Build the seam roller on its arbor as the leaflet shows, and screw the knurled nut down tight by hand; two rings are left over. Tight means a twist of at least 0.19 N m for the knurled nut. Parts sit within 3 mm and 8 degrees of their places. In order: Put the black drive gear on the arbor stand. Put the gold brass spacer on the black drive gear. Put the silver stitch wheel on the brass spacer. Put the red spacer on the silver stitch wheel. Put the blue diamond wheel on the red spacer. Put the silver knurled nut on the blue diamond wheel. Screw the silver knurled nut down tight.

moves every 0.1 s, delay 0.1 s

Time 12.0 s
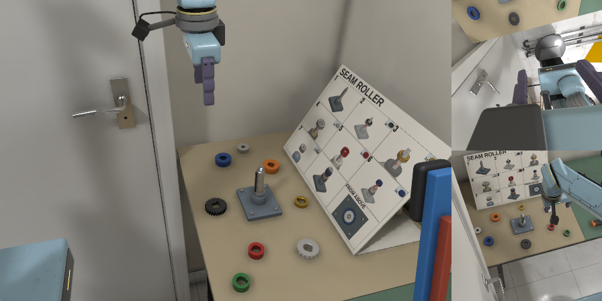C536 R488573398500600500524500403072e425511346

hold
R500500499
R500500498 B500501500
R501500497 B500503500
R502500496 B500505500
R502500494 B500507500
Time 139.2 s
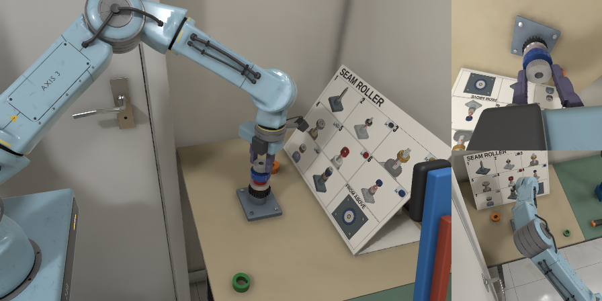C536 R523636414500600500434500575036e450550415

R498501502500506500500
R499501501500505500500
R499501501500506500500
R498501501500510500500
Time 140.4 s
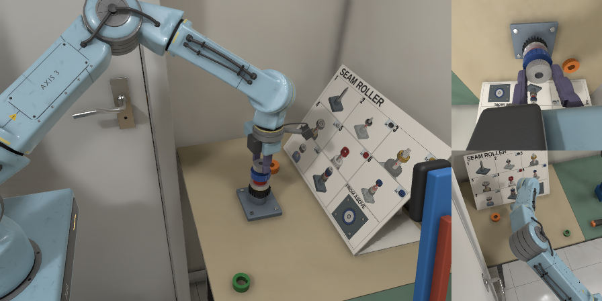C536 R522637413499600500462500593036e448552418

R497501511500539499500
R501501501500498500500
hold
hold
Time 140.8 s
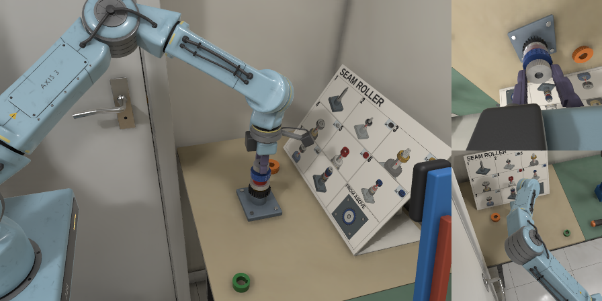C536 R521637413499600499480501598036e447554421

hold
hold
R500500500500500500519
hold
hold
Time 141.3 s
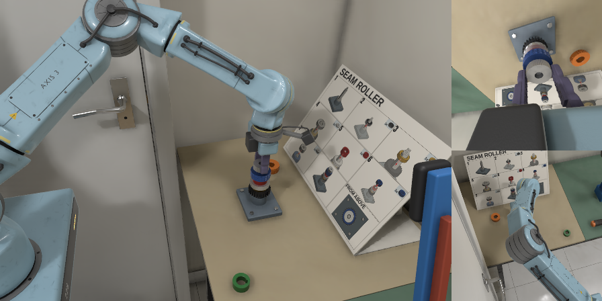C536 R521637413499600499480501598040e447554421

hold
hold
hold
hold
R500500500500498500500
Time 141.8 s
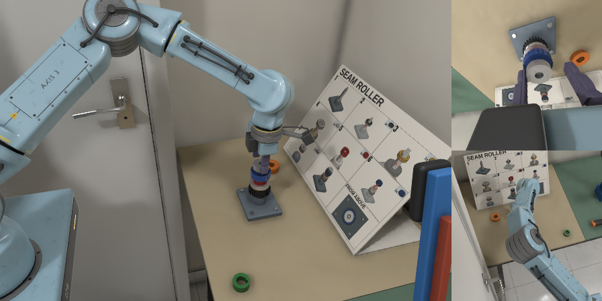C536 R521637413499600499480501598055e447554421

hold
hold
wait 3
R500500500500500500460
R500500500500500500460
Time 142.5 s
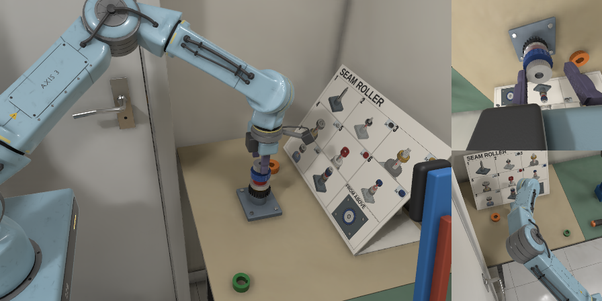C536 R521637413499600499478501598055e447553421

R500500500500500500460
R500500500500500500460
R500500500500500500490
R500500500500500500490
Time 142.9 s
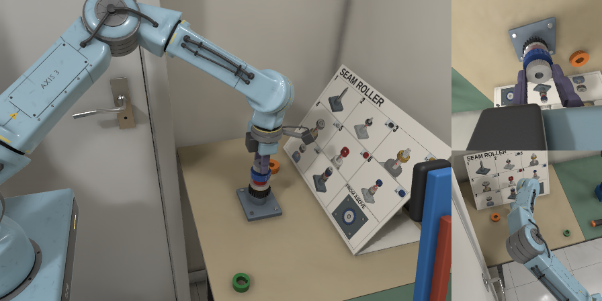C536 R521637413499600499478501598036e447553421

R500500500500500500490
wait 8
R500500500500501500500
R500500500500505500500
R500500500500509500500
R501500500500511500500
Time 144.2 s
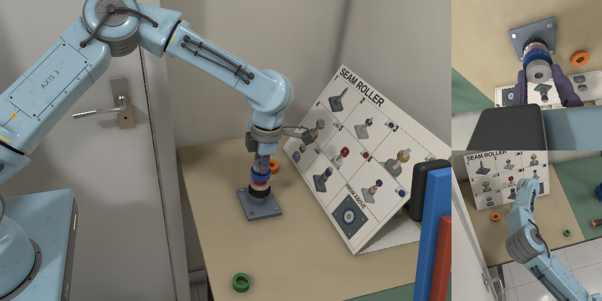C536 R521637413499600499483501598036e446554421

R501500500500511500500
R500500500500511500500
R500500500500511500500
R501500500500508500500
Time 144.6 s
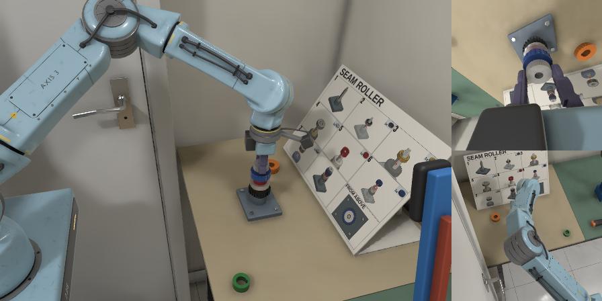C536 R520637413499600499499501600036e446555423

R501500500500505500500
R500500500500504500500
R500500500500504500500
R500500500500506500500
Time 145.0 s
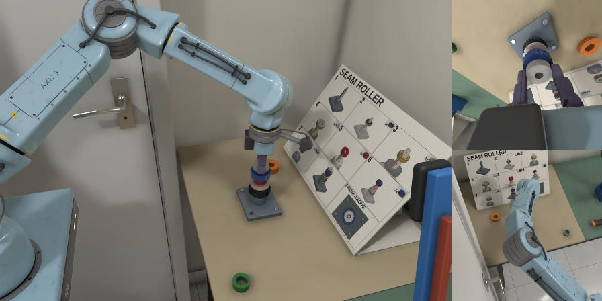C536 R520637413499600499506501600036e445556424

R501500500500509500500
R500500500500511500500
R500500500500511499500
R501500500500510499500
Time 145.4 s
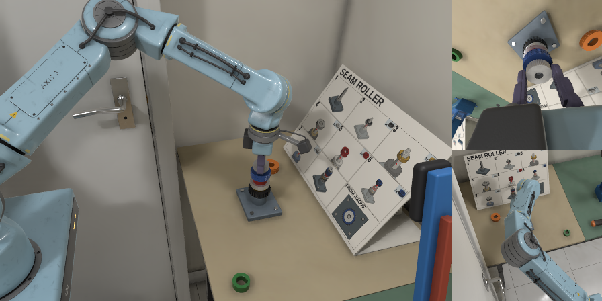C536 R519637413499600500519501598036e444557425

R501500500500508500500
R500500499500506500500
R500500499500504500500
R501500499500504500500
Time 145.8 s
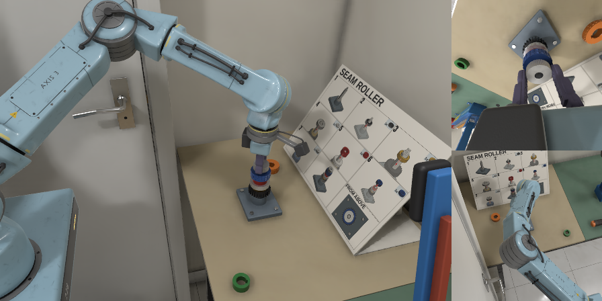C536 R519637413498600500529501596036e444558426

R500500500500506500500
R500500500500509500500
R500500500500511500500
R501500499500511500500
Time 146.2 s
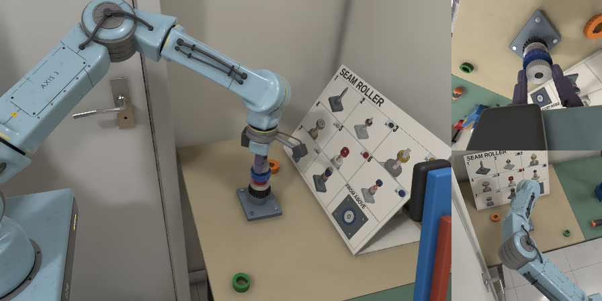C536 R518637413498600500539501592036e443559427

R501499499500511500500
R500499499500511499500
R501499499500509499500
R501499499500506500500
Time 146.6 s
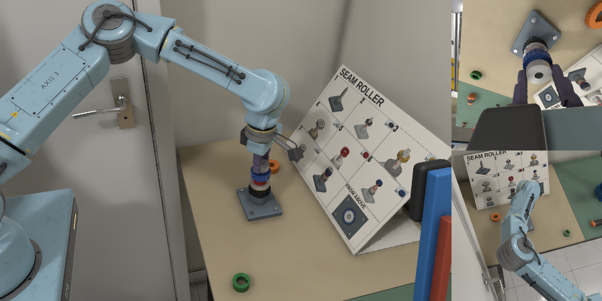C536 R518637414498600500552501585036e442560429

R500499499499505500500
R500499500499505499500
R500499499500504499500
R501499499500506500500
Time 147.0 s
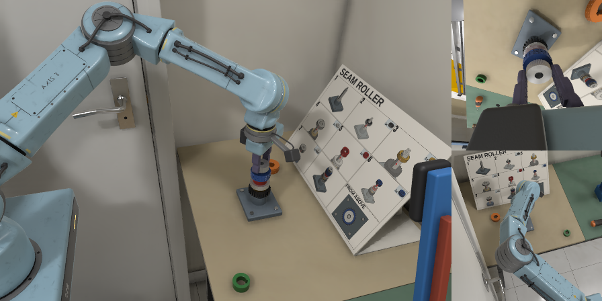C536 R517637414499600500558501581036e442562430

R500499499500509500500
R500499500499510500500
R500499500499507500500
hold
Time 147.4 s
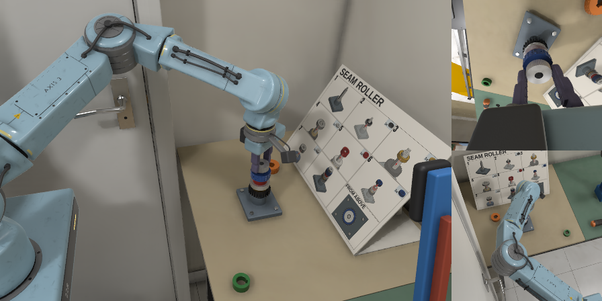C536 R517637414498600500567501574036e440571435

hold
R500500500500500500519
hold
hold
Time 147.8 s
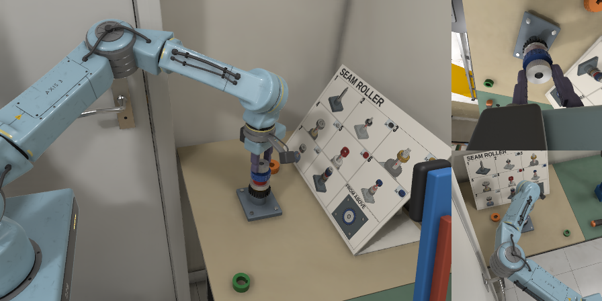C536 R517637414498600501568501573042e440571435

hold
hold
hold
R500500500500495500500
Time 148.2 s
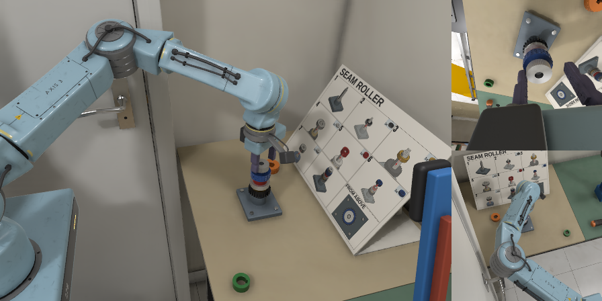C536 R517637414498600500568501573055e440571435

R500500500500479500500
R500500500500464500500
R500500501500459500500
R500500501501458500500
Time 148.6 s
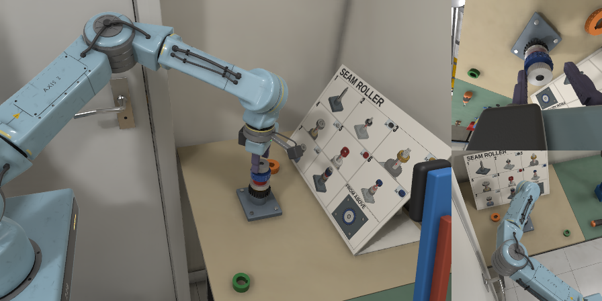C536 R517637414498600499529501596055e441565432

R501500501501457500500
R501500501500456500500
R500500501500511500500
hold
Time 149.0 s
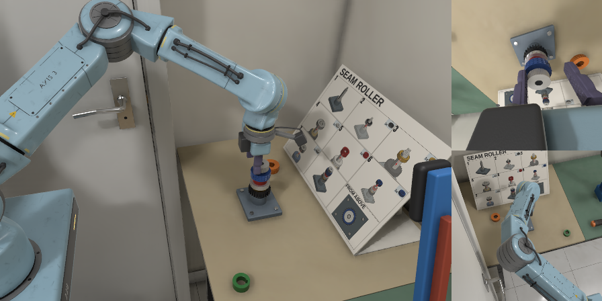C536 R517637413498600499495501600055e442560429

hold
hold
hold
R500500501500502500517
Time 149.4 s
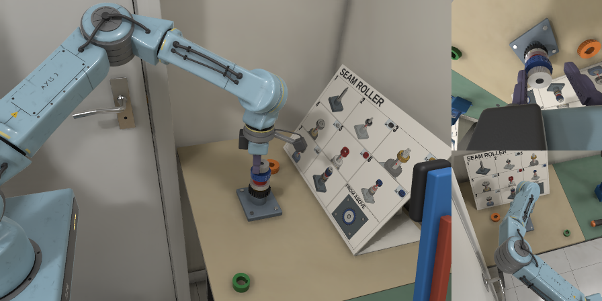C536 R517637413498600499508501600055e441562430

R500500501500503500500
R500500501500504500500
R500500501501504500500
R500500501500504500500
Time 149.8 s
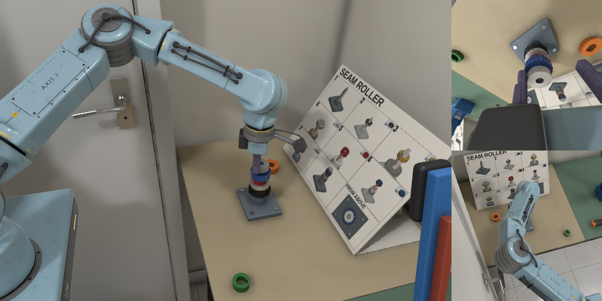C536 R517637413498600499513501599072e441562430

R500500501500504500500
R500500500500504500500
R500500500500504500500
R500500500500503500500
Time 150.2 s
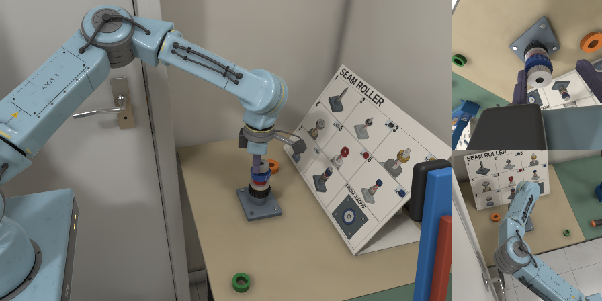C536 R517637414498600499519501598072e441563431

hold
R500500500500501500500
hold
hold
